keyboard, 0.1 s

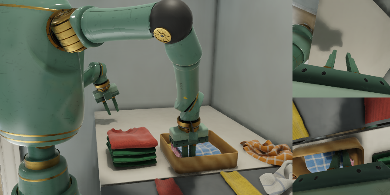R 138 399 779, 6 99 11, -97 8 -21, 10. L -156 360 1212, 29 94 20, 89 -34 29, 30. Base. Camera 1222, 0 24 97, 100 -1 0

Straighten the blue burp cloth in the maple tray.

R> d2 w1 x3
